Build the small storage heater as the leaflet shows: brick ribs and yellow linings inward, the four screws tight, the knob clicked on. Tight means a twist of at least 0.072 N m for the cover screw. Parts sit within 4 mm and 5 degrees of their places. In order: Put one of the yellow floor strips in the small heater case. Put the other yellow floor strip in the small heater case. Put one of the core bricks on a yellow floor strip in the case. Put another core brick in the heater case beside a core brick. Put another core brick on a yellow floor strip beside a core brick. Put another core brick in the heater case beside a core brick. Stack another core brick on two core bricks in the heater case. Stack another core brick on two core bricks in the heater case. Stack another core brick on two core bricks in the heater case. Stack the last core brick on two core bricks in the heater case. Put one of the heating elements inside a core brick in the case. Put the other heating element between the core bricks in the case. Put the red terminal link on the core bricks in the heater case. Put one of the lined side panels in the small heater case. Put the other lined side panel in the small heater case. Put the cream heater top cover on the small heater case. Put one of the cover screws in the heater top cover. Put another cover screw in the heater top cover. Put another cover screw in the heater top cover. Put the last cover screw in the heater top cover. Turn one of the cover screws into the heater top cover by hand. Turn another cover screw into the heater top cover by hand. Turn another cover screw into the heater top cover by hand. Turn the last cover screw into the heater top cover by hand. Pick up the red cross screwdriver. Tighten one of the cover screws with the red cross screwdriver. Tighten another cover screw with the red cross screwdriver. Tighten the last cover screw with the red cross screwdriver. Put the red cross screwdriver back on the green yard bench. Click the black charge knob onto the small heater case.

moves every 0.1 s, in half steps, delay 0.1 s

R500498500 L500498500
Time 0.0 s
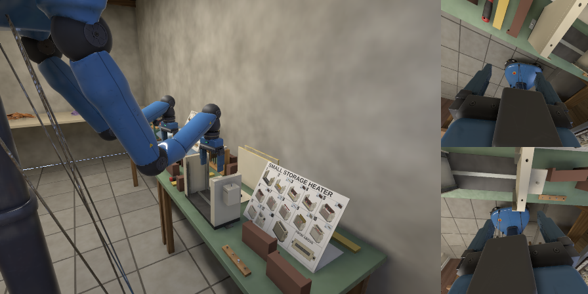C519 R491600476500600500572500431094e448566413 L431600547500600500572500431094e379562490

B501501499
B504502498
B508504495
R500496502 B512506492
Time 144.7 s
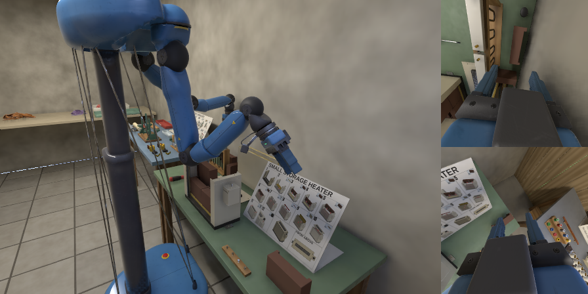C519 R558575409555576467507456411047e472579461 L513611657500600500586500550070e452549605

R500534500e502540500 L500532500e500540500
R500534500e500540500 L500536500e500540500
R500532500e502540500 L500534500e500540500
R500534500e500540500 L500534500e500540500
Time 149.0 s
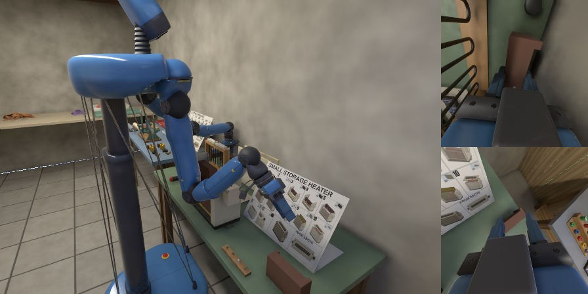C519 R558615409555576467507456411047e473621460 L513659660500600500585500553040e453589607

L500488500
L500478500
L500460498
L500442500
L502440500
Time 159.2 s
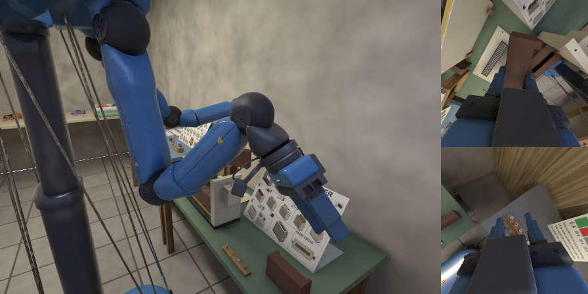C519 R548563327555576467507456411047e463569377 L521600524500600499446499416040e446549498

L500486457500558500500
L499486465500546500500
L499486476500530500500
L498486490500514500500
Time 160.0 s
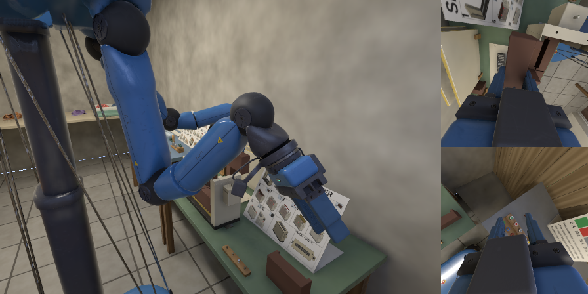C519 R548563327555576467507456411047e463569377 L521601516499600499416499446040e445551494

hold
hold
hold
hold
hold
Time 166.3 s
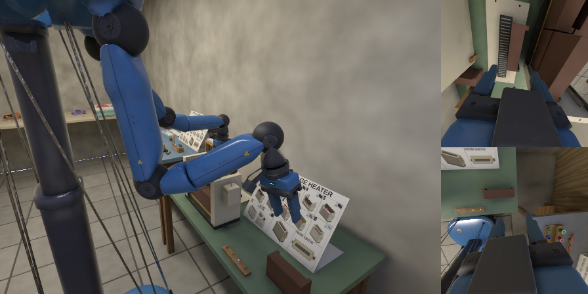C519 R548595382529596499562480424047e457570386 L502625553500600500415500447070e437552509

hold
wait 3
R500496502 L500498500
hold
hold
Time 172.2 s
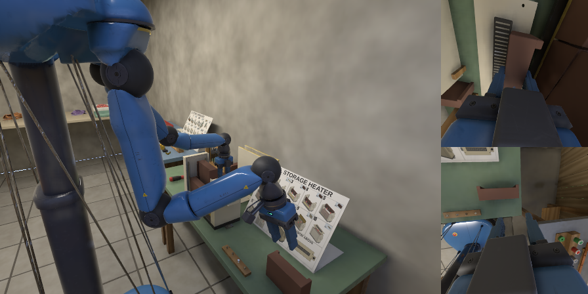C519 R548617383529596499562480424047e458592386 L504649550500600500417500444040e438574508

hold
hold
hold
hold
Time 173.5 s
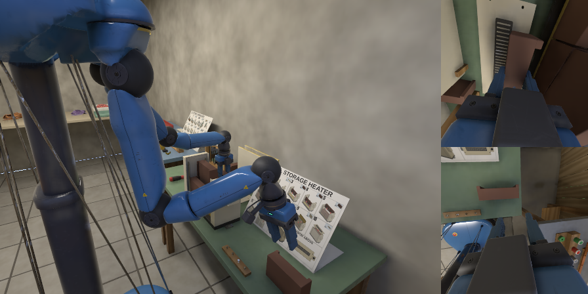C519 R548617383529596499562480424047e458592386 L504646550500600500417500444040e437575507

R498464498e498466500 L500452498e500464500
R498450498e500456500 L500440498e500456500
R495442497e504458499 L498432498e498458500
R497444496e504458499 L498434498e498460500
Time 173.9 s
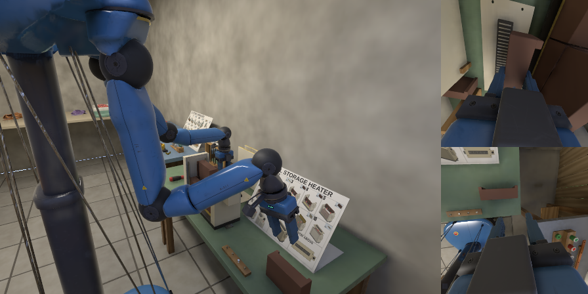C519 R548610383529596499562480424047e458586386 L505640550500600500417500444040e437568507

R499452496e500460500 L498442498e500460500
R500456498e500460500 L498446498e500460500
R498456498e500460500 L500446498e500460500
R498458498e498460500 L500448498e500460500
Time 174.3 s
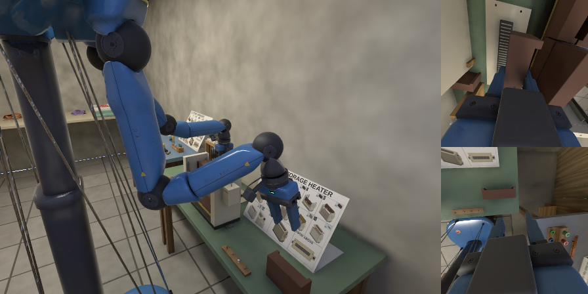C519 R548600383529596499562480424047e458577386 L504629550500600500417500444040e437559507

R497470496e494462501 L498460498e502460502
R497486496
hold
L500484498
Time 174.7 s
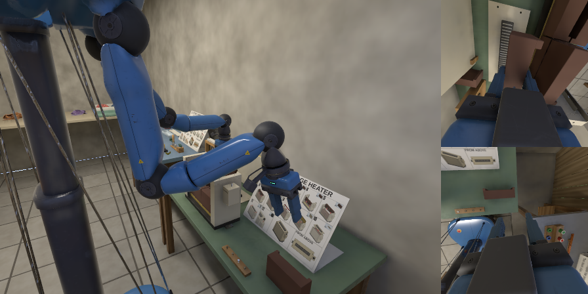C519 R548595383529596499562480424047e457570386 L504624550500600500417500444040e437552507

hold
hold
L507474484
L517460470500502500500
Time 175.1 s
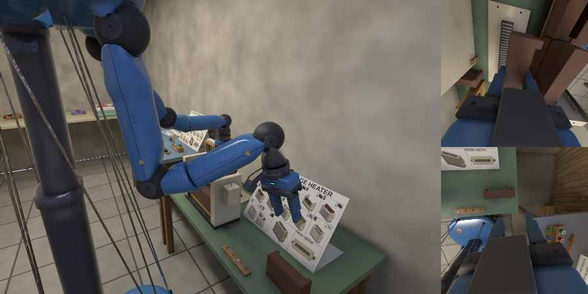C519 R548595383529596499562480424047e457570386 L505624550500600500417500444040e437552507

L530446454
L539434438500502500500
L541428427
L536428424500502500500
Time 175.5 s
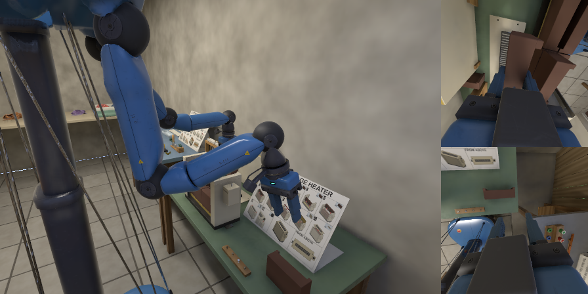C519 R548595383529596499562480424047e457570386 L511616541500600500416500445040e440552503

L530430423
L524432426500502498500
L515444442
L509458460500502500500
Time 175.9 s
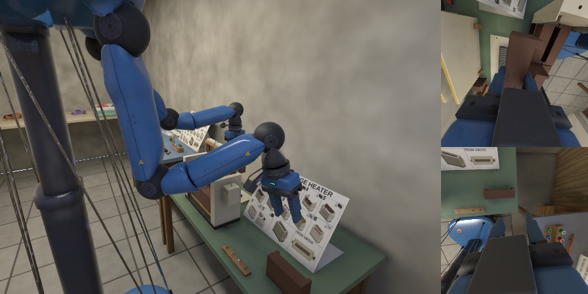C519 R548595383529596499562480424047e458570386 L518604524500600500416500446040e443552497

L502472481
hold
L498486500
L498486498
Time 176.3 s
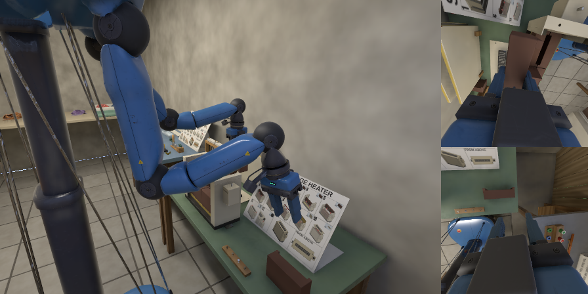C519 R548595383529596499562480424047e457570386 L519600519500600500415500447040e444552495

hold
hold
hold
hold
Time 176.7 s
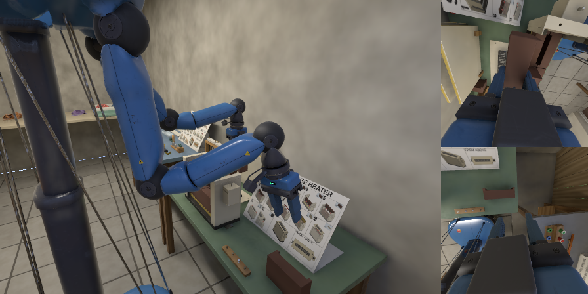C519 R548595383529596499562480424047e457570386 L519600519500600500415500447040e444552495

L484484491
L468486480
L444488464
L430486452
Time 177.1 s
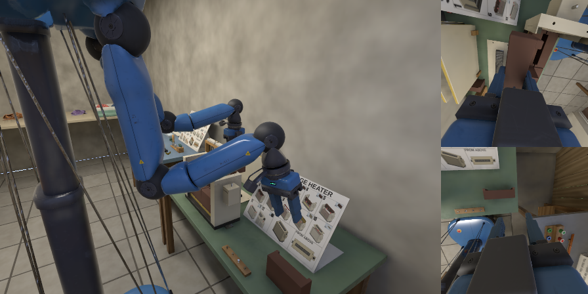C519 R548595383529596499562480424047e458570386 L516600517500600500415500447040e440554493

L423488450502500500500
L432490452
L462498462500500500500
L497504474
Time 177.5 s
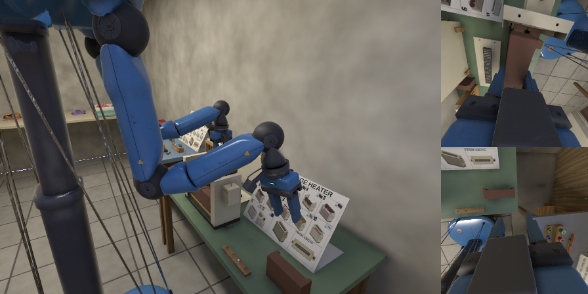C519 R548595383529596499562480424047e458570386 L500601506500600501415501447040e426563487

L513500485
L515492493
L514486497
L511486496
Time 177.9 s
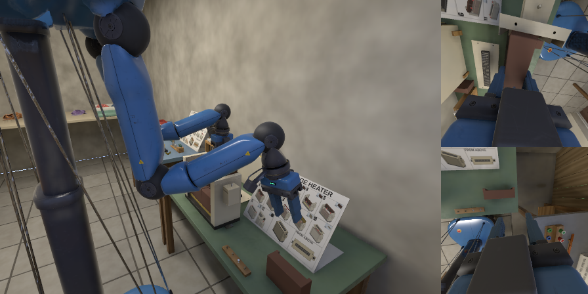C519 R548595383529596499562480424047e458570386 L502604503500600500415500447040e426563486

L506492497
L503502495
L503524495
L504538497
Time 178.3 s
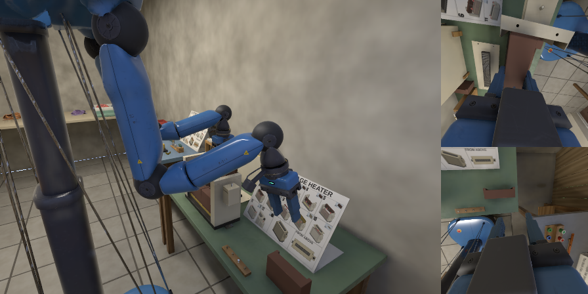C519 R548594383529596499562480424047e457570386 L503606503500600501415500447040e427563486

L504550497
L503552495
L501548496
L503538495
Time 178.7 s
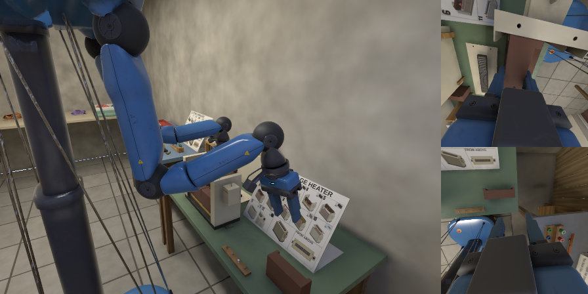C519 R548595383529596499562480424047e457570386 L503620503500600501415500447040e425563485

L501524496
L499508496
L499496496
hold
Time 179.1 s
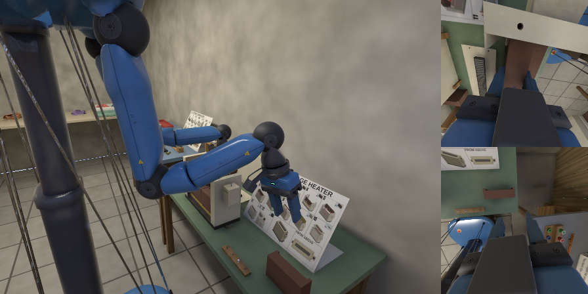C519 R548595383529596499562480424047e458570386 L503627503500600501415500447040e425564485

L499486496
hold
L499494496498500498515
L501494496498500498507
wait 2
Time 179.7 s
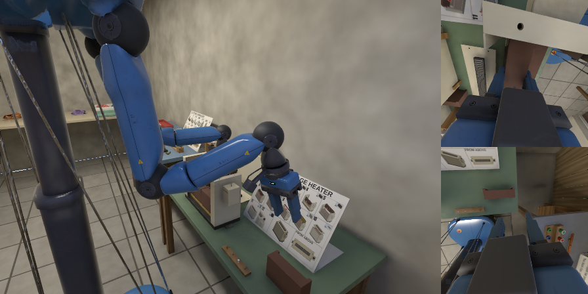C519 R548595383529596499562480424047e458570386 L503628503500600501415500447040e425563485

hold
hold
R500498500500498500505 L496496499500500500500
R507508503496490503500 L496478501
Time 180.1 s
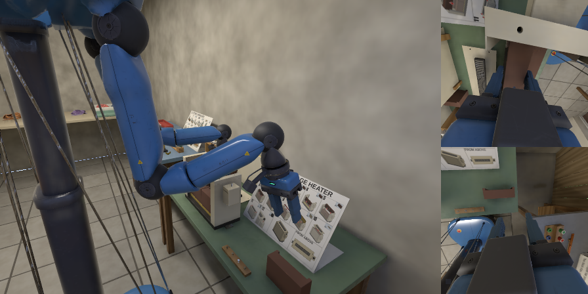C519 R548595382529596499562480424047e457570386 L503627503501600500415501447047e425563485

R515522505495480505500 L496458501
R527548511491464508500 L498448500
R535570514488448511510 L500452500
R536582516486440513500 L502470500
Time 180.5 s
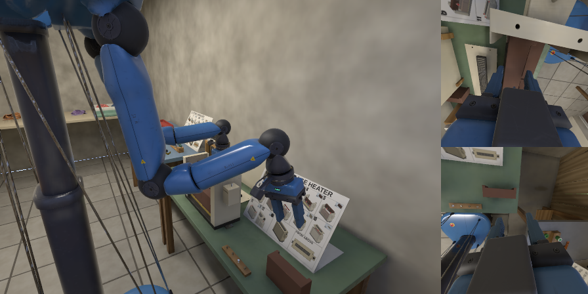C519 R551602384526597500574480436052e461570386 L503620503501600500415501447047e424564485

R532584518488438512504
R524584520490436512500 L500494500
R516584521490434512504
R508582521492434512500
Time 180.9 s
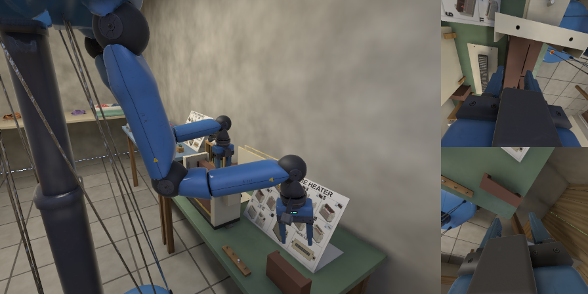C519 R558621388515599501597485479061e469568387 L503617503500600500415501447047e425564485

R502578520494434511504
R498576519494436511500
R493570516496440511500
R490550512498454509500
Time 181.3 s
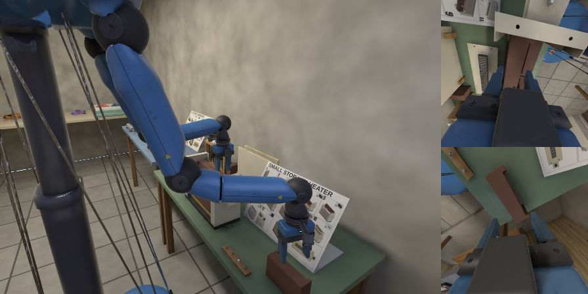C519 R559640392505600500595495529069e478565388 L503616503501600500415501447047e425564485

R491528508499470506500
R495510505500484502500
R496500503500496500504
hold
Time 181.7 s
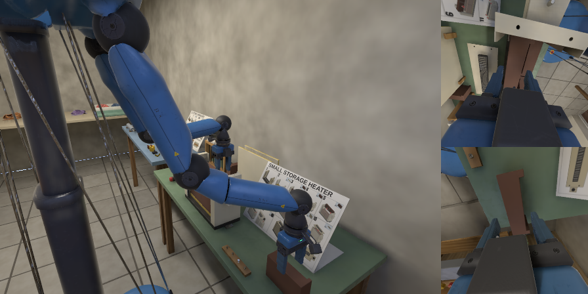C519 R558649394500600500585500553069e482564389 L503617503500600500415501447047e425564485

R500494498
hold
R500496500500500500504
R500496500500500500497
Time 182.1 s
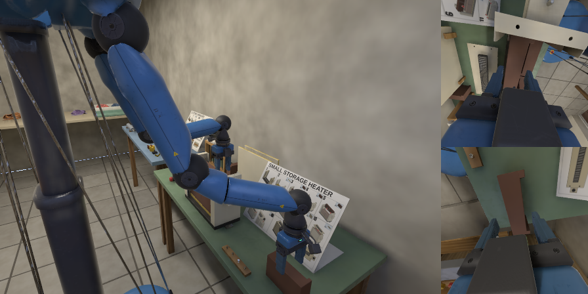C519 R558649394500600500585500553073e482564389 L503617503501600500415501447047e425564485

R500494500
hold
hold
hold
hold
